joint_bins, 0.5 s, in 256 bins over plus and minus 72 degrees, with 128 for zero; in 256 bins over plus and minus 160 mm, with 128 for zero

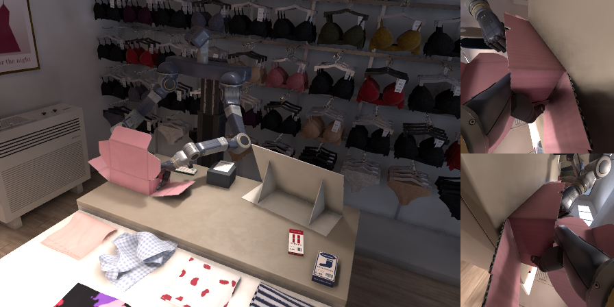R joints 42 44 -68 76 74 -40 -106, 638 -109 47, 80 5 -59, -7 100 0, 0, tips 16 39 123, 23 52 125, 7 50 124, -10 43 56, -22 42 51. L joints 38 46 -69 71 69 -39 -92, 648 110 24, 72 3 -69, -4 100 0, 0, tips 16 -31 123, 20 -43 123, 7 -44 124, -12 -47 122, -28 -49 110. Torso joints 610. Base. Camera 1716 940 820, -84 -36 -41, -42 90 7

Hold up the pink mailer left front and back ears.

127 128 128 127 130 128 126 0 128 128 128 128 127 127 128 128 128 128 128 128 128 128 128 132 124 127 132 126 132 124 0 128 128 128 128 128 128 128 129 127 129 131 127 128 128 128 128 128 128 128
